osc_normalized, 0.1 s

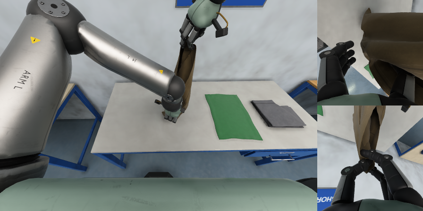R 569 -111 1405, 36 22 -91, -52 85 0, 0, tips 0 -2 142, 23 -13 140, 0 11 150, -23 -12 140. L 480 -95 1079, 43 -20 -88, 78 -41 47, 80, tips 0 51 145, 23 -46 147, 0 -47 147, -23 -45 147. Base. Head 0 52. Camera 131 -1 1578, 61 0 -79, 0 -100 0

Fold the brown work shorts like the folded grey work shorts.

[0.000, 0.000, 0.000, 0.000, 0.000, 0.000, 1.00, 0.000, 0.000, 0.000, 0.000, 0.000, 0.000, 0.000, 0.000, 0.000, 0.000, 0.000, 0.000, -0.003, 0.009, 0.010, 0.015, 0.035, -0.040, -0.14, 0.000, -0.007, 0.000, 0.000, 0.008, 0.000, 0.000, 0.010, 0.000, 0.000, 0.009, 0.000, 0.000, 0.000, 0.000, 0.000, 0.000]
